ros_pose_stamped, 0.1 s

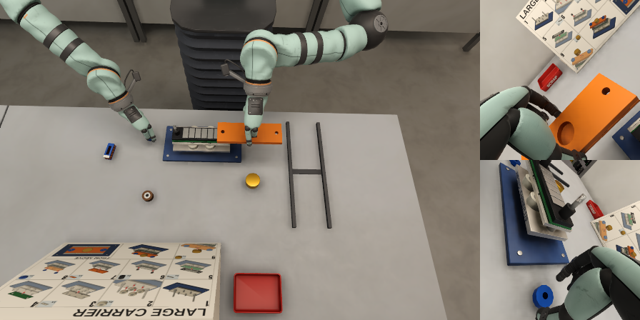R 408 -225 33, 0 0 -100, 77 64 0, 27, tips 13 12 104, 13 66 106, 5 36 63. L 466 79 158, 0 0 -100, -100 0 0, 34, tips 13 -7 105, 13 -70 106, 6 -38 52. Base. Camera 814 40 792, -39 2 -92, -1 100 3
right_pose: {position: {x: 0.4082, y: -0.2247, z: 0.0334}, orientation: {x: -0.423, y: -0.906, z: 0.001, w: 0.001}}
right_gripper: {position: 0.0266}
right_thumb: {thumb_x: 0.0126, thumb_y: 0.0122, thumb_z: 0.1042}
right_index: {index_x: 0.0127, index_y: 0.0665, index_z: 0.1056}
right_middle: {middle_x: 0.0048, middle_y: 0.0363, middle_z: 0.0626}
left_pose: {position: {x: 0.4660, y: 0.0791, z: 0.1579}, orientation: {x: 0.709, y: -0.705, z: 0.000, w: 0.001}}
left_gripper: {position: 0.0342}
left_thumb: {thumb_x: 0.0131, thumb_y: -0.0071, thumb_z: 0.1047}
left_index: {index_x: 0.0129, index_y: -0.0698, index_z: 0.1055}
left_middle: {middle_x: 0.0056, middle_y: -0.0381, middle_z: 0.0522}
base: {forward: 0.0000, left: 0.0000, turn_left: 0.000}

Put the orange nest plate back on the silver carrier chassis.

right_pose: {position: {x: 0.4081, y: -0.2250, z: 0.0334}, orientation: {x: -0.423, y: -0.906, z: 0.001, w: 0.001}}
right_gripper: {position: 0.0268}
right_thumb: {thumb_x: 0.0127, thumb_y: 0.0123, thumb_z: 0.1042}
right_index: {index_x: 0.0128, index_y: 0.0657, index_z: 0.1055}
right_middle: {middle_x: 0.0048, middle_y: 0.0367, middle_z: 0.0625}
left_pose: {position: {x: 0.4494, y: 0.0188, z: 0.1560}, orientation: {x: 0.706, y: -0.708, z: -0.002, w: 0.004}}
left_gripper: {position: 0.0189}
left_thumb: {thumb_x: 0.0139, thumb_y: -0.0280, thumb_z: 0.1020}
left_index: {index_x: 0.0146, index_y: -0.0487, index_z: 0.1024}
left_middle: {middle_x: 0.0056, middle_y: -0.0377, middle_z: 0.0529}
base: {forward: 0.0000, left: 0.0001, turn_left: 0.000}
